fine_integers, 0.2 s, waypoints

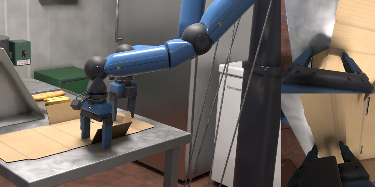R 414 -134 14, 3 1 -100, 97 26 3, 73. L 597 63 14, -1 -2 -100, 27 -96 2, 93. Base. Camera 1125 1332 512, -46 -85 -25, -89 46 4
41420,-13370,1389,19007,24749,418,7253,59664,6313,1384,30955,4248,-153,9268,0,0,0

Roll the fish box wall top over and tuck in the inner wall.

42487,-13006,2438,19017,24652,649,7032,59167,6350,0,31299,4236,-661,9400,-5,17,0
